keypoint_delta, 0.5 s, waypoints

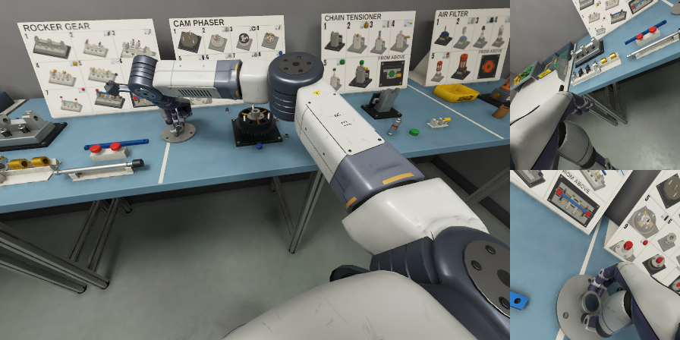R -256 364 548, 0 100 0, -4 0 100, 34, tips 15 20 125, 24 68 125, 6 68 125, -10 40 66, -21 39 59. L -522 220 17, 0 100 0, 51 0 -86, 96, tips 15 12 123, 21 -106 124, 4 -106 125, -13 -107 122, -28 -104 102. Base. Head -31 46. Camera 384, 0 72 70, 100 0 0

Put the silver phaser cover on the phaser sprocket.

R500471500499501516501501482t503538487i497481494m499481492r500500494l501501495 L500500500 B500500500
